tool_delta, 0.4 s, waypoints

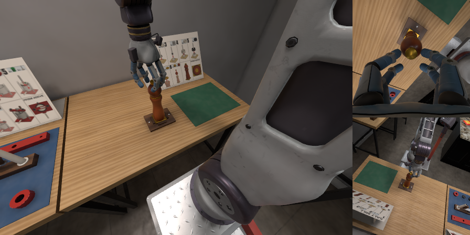R -98 252 386, 0 100 0, 87 0 -49, 40, tips 19 -28 147, 18 28 147, -18 27 146, -18 -27 146. Camera 483, 0 76 65, 100 0 0

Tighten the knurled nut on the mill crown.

R502507500500500455501t500499500i500500500m500500500r500499500
